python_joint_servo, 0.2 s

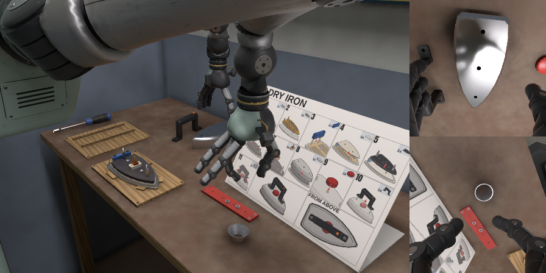R joints 126 63 -133 134 -72 4 1, 381 -311 177, 0 0 -100, -91 43 0, 36, tips 0 -28 145, 23 102 130, 0 26 146, -23 102 129. L joints 97 3 -128 48 -65 30 -130, 682 117 119, 0 1 -100, 1 -100 -1, 124, tips 0 71 145, 23 -70 146, 0 -70 146, -23 -70 147. Torso joints 771. Base. Camera -85 -721 550, 58 69 -43, 76 -65 -1
right.servo_j([2.192, 1.104, -2.315, 2.340, -1.260, 0.066, 0.014])
right.gripper.move(0.036)
right.move_thumb(0.000, -0.028, 0.145)
right.move_index(0.023, 0.102, 0.130)
right.move_middle(0.000, 0.026, 0.146)
right.move_ring(-0.023, 0.102, 0.129)
left.servo_j([1.696, 0.050, -2.242, 0.839, -1.129, 0.523, -2.262])
left.gripper.move(0.124)
left.move_thumb(0.000, 0.071, 0.145)
left.move_index(0.023, -0.070, 0.146)
left.move_middle(0.000, -0.070, 0.146)
left.move_ring(-0.023, -0.070, 0.147)
torso.move(0.771)
base.move(0.000, 0.000, 0.000)

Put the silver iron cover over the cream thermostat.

right.servo_j([2.202, 1.106, -2.311, 2.343, -1.267, 0.075, 0.017])
right.move_index(0.023, 0.102, 0.129)
right.move_ring(-0.023, 0.103, 0.129)
left.servo_j([1.677, 0.037, -2.253, 0.805, -1.119, 0.531, -2.277])
left.move_index(0.023, -0.070, 0.147)
left.move_middle(0.000, -0.070, 0.147)
torso.move(0.769)
